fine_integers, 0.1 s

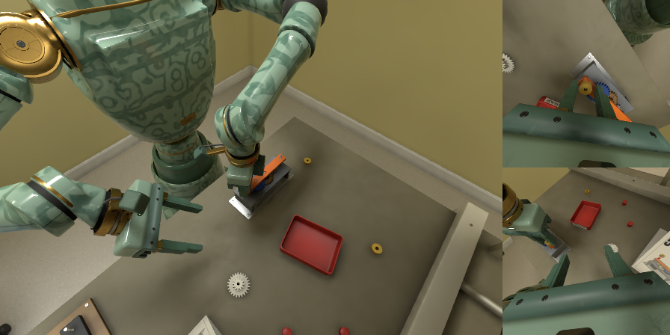R 495 -224 178, 48 56 -67, 77 -64 1, 66. L 467 -62 96, 2 1 -100, -54 84 0, 32. Base. Camera 677 -265 588, -39 42 -82, 73 68 0
49477,-22432,17825,-23556,-11024,-10519,6600,46728,-6205,9568,-8796,29971,70,3158,0,0,0

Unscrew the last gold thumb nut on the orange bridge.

49459,-22432,17833,-23558,-11027,-10520,6600,46701,-6105,9511,-1011,31268,174,3158,-6,-5,-3
